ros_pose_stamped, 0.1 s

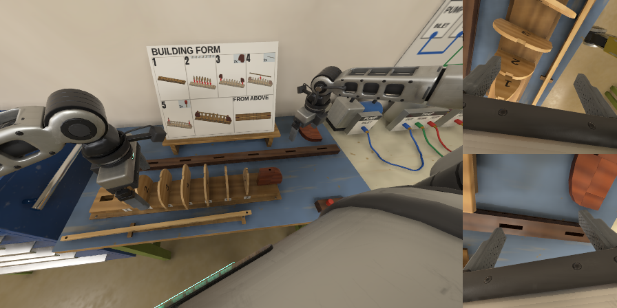R 391 -475 88, 5 -12 -99, 9 -99 13, 104. L 365 89 155, 0 0 -100, -99 13 0, 104. Base. Head -25 52. Camera 108 -32 504, 56 -26 -78, -42 -91 0
right_pose: {position: {x: 0.3907, y: -0.4750, z: 0.0882}, orientation: {x: 0.997, y: 0.046, z: 0.024, w: 0.063}}
right_gripper: {position: 0.1038}
left_pose: {position: {x: 0.3650, y: 0.0888, z: 0.1552}, orientation: {x: 0.659, y: -0.752, z: 0.003, w: 0.000}}
left_gripper: {position: 0.1042}
base: {forward: 0.0000, left: 0.0000, turn_left: 0.000}
head: {pan: -0.439, tilt: 0.899}

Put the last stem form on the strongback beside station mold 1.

right_pose: {position: {x: 0.4119, y: -0.5310, z: 0.0701}, orientation: {x: 0.992, y: -0.085, z: 0.081, w: 0.046}}
left_pose: {position: {x: 0.3651, y: 0.0888, z: 0.1552}, orientation: {x: 0.659, y: -0.752, z: 0.003, w: 0.000}}
base: {forward: -0.0002, left: 0.0000, turn_left: 0.000}
